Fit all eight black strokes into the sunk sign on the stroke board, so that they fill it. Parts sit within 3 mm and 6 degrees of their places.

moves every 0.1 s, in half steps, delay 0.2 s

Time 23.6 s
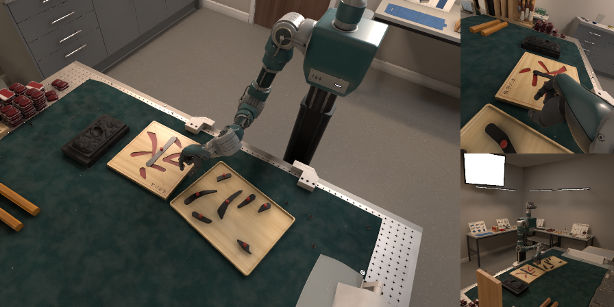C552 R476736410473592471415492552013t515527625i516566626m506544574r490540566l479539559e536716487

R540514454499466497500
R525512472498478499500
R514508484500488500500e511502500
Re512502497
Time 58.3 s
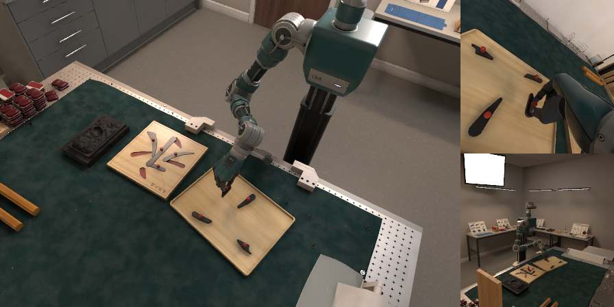C552 R511735395497600497429495429000t515536624i516558626m507544568r490541560l479540555e519709496

R381500533500462500500m500501498
R381498533498462499500m500500498r500501498
R378498534498462499500i501493498
R378498534498462499500
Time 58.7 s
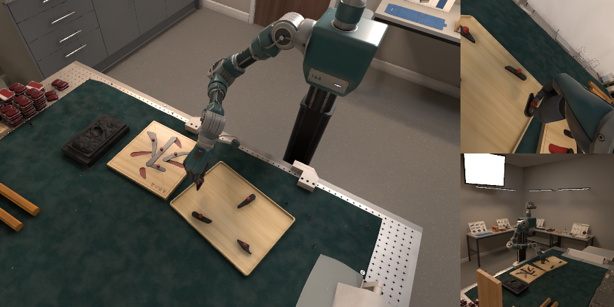C552 R483736402498600496455496411001t516536625i516558625m507545566r490542559l478541553e501694509

R378498534498462499500
R378498534499462502500
R385502533499464502500
R397504531499466502500
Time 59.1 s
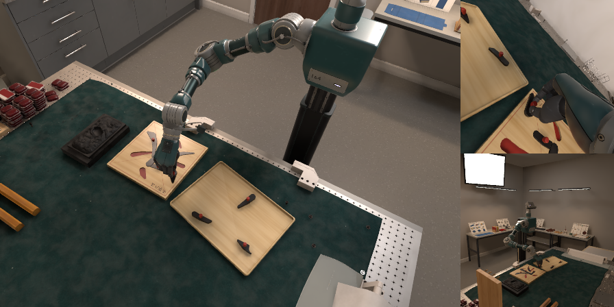C552 R458736409500600495480495402000t516536625i516558626m507544565r490542558l478541553e489678512

R417510525498472499500
R439514519500478500500
R464520513499486502500
R482520507501492503500
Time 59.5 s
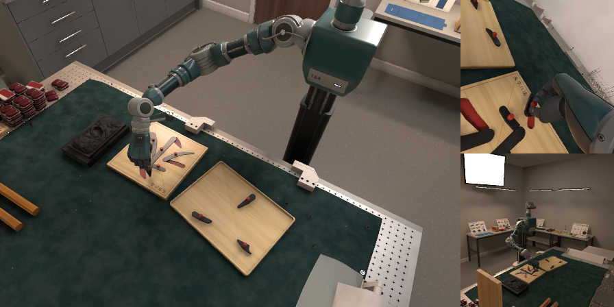C552 R436737415502600494504494400000t516536625i516558626m507544565r490542558l478541553e485677501

R494518504
R501514503t500506498i501494498
R504510502t500505499i501495499m500500501r500499501l501500501
Rm500500502r500499502l501499501
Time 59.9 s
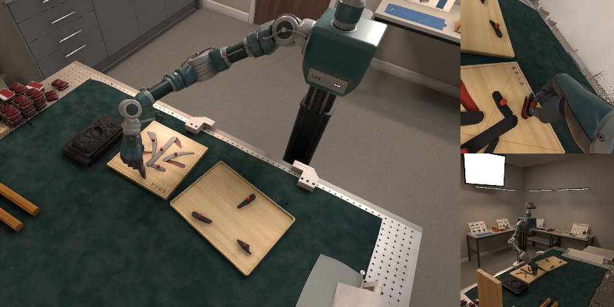C552 R430741416502600494511494401000t516536625i516558626m507544565r490542558l478541553e485678494

hold
Rl500499501
hold
hold
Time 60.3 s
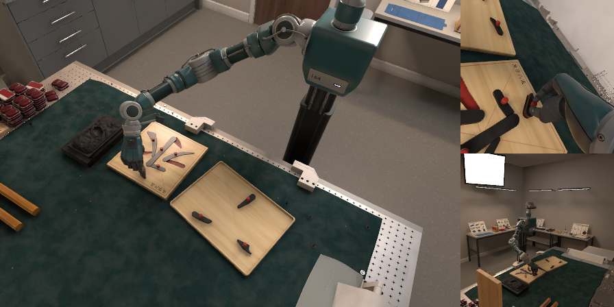C552 R430743416502600495511494401001t516535625i516559626m507544567r490541559l479540554e485679493

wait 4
R504498502503496499500
R504500502503492499500
R504504500503492499500
R506506501
R504504500
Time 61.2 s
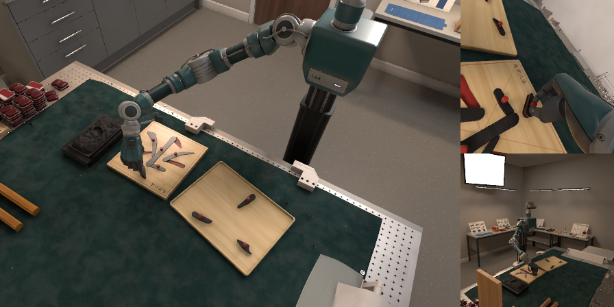C552 R430743416503600496514496401001t515535625i516559626m507544567r490541560l478540554e485678492

R504504502
R504506502
R504506502
hold
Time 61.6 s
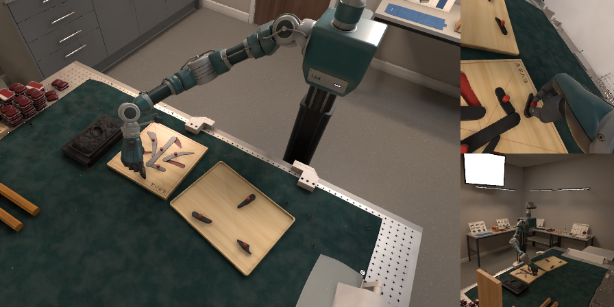C552 R430744416503600496515496401001t515535625i516559626m507544567r490541560l478540554e485678490

hold
hold
R504500502
R504504502t500504499i500496499m500500501
Rt500501500i500499500
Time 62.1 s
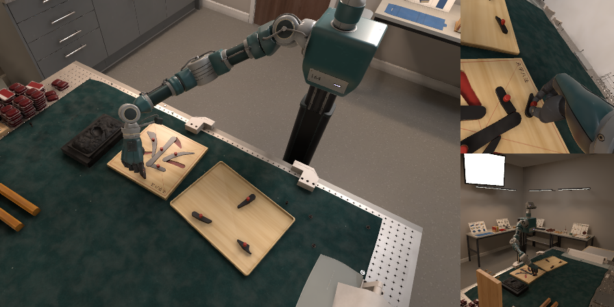C552 R430745416503600496515496401001t515535625i516559626m507544567r490541560l478540554e485679489

R504500502t500499500i500501500m500500499
Rt500499500i500501500m500500499
R504498502t500498500i500502500
R504494502t500497500i500502500
R504488502t500494500i499505500m500500501r500500501l500500501
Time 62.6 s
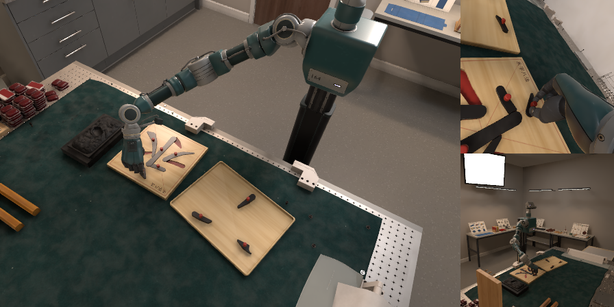C552 R430746416503600496515496401003t515534625i516560626m507544567r490541560l478540554e485679489

R504480502t500493499i499507499m500500502r500499503l500500502
R506472501t500495499i499505499m499501503r500498503l500500503
R516466498500498500500t500498500m499501503r500499503l500500502
R529462493499494497500m500500502r500500502l500500502
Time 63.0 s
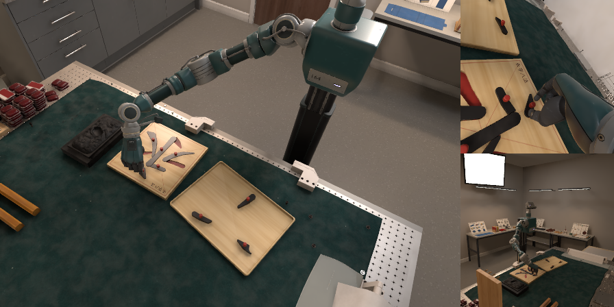C552 R430744416503600497515496401012t515528625i515566626m507544568r490541562l478540556e485679490

R552466486501488494500m500500502r500500502
R574474480501482492500i500499500m500500502r500500502l501500501
R595484472500476489500l501500501
R610488469501472487500m500500502
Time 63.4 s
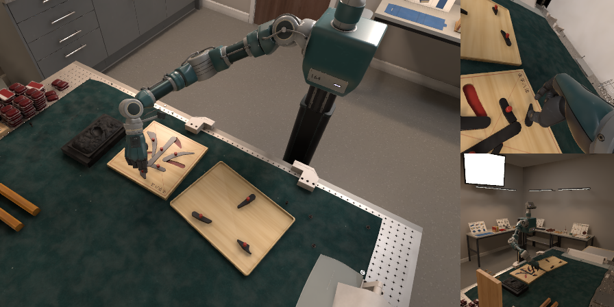C552 R437737414506600497521496402014t515527625i515567625m506545571r490540565l478540558e484677494

R617494466504472486500l500499501
R618500464504472486500m500499501
R618502464504470486500m500499501
R617500466506470487500
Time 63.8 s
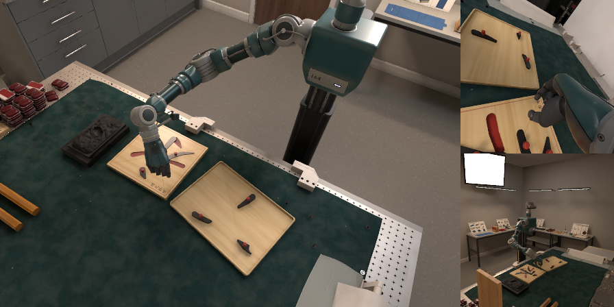C552 R459735408514599501538495408014t515527625i515567625m506544573r490540566l479539559e486680496

R617500466506472487500e508516466
R616500465506472487500
R616500465507472488500
R618500464507470488500
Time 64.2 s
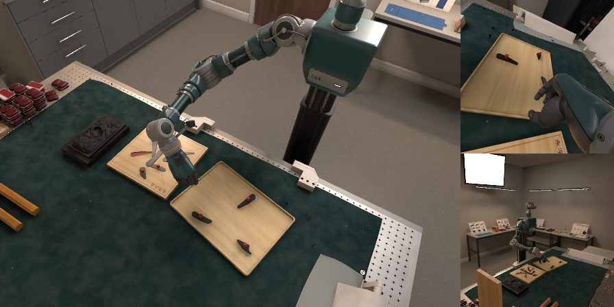C552 R480735402521598507554494416013t515527625i515567625m506544574r490540566l478539560e489684491

R620504465507470488500
R616506465508472491500
R610510468508474491500
R601512470508476492500
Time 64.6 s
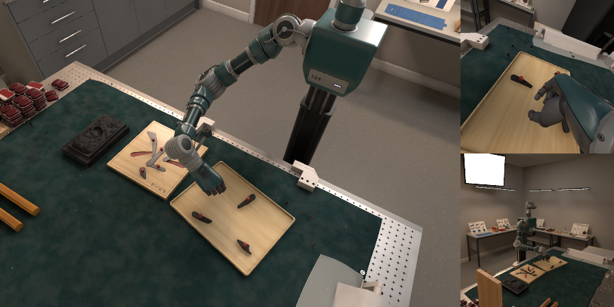C552 R507736395527595519572493431013t515527625i515567625m506543574r490540566l478539560e493689481

R585516476508480492500
R565514481504484495500
R542512490503490497500
R524506495
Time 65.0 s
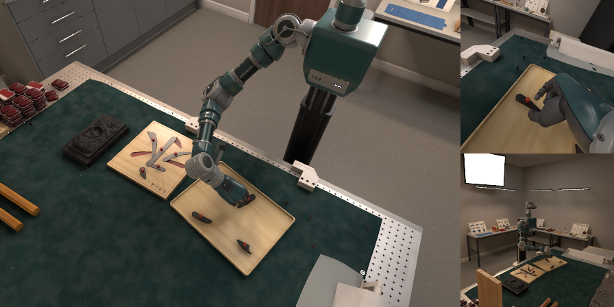C552 R526739389528592529581493442013t515527625i515567625m506543574r490540566l478539560e499693469

R510502498
R504500500500500500500
hold
hold
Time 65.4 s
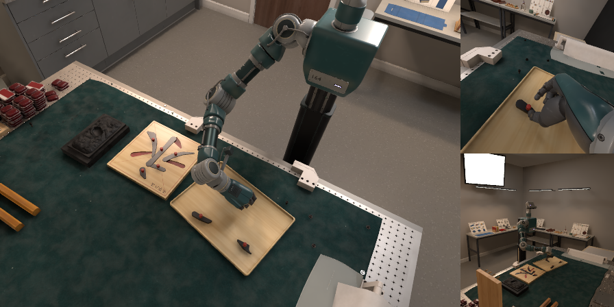C552 R530740388528591530583493445013t515527625i515567625m506543574r490540566l478539560e502694465

hold
hold
R500500500
hold
R503500499
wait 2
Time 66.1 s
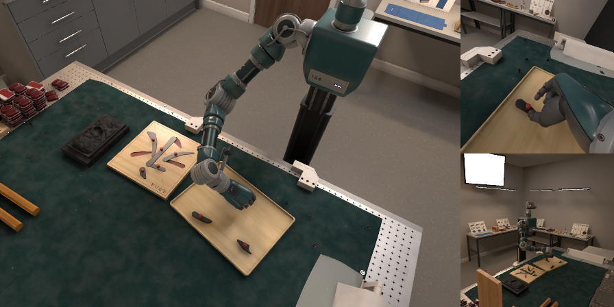C552 R530740388528591530583493445013t515527625i515567625m506543574r490540566l478539560e502694465

R506510507500498500500
R509522510
R510526511
R509522510t500504500i500497500
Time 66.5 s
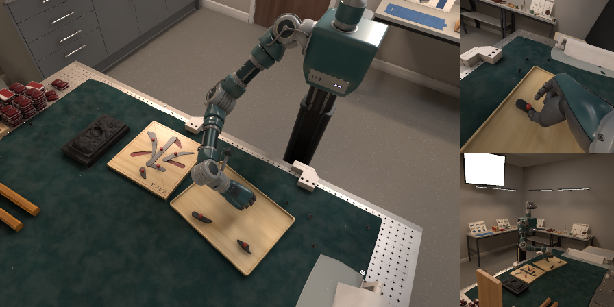C552 R530741388528591530584493446013t515527625i515567625m506543574r490540566l478539560e502694465

R508518508t500507499i500495500
R507512505i500495500
R505504502t500505500i501495500
R504502502t500503500i501495500
